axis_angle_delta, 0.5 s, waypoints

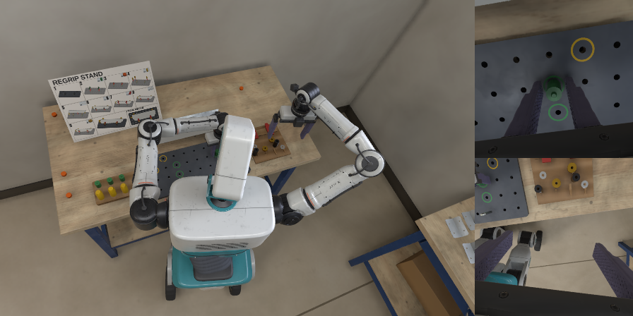R 371 -292 294, 0 0 -100, 0 -100 0, 128. L 448 -40 16, 0 0 -100, 28 -96 0, 36. Base. Camera -295 123 1328, 47 -17 -87, -8 -99 15

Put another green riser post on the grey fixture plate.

right position: 0.0 0.0 0.0
left position: -0.2 0.8 6.0
base: 0.0 0.0 0.0
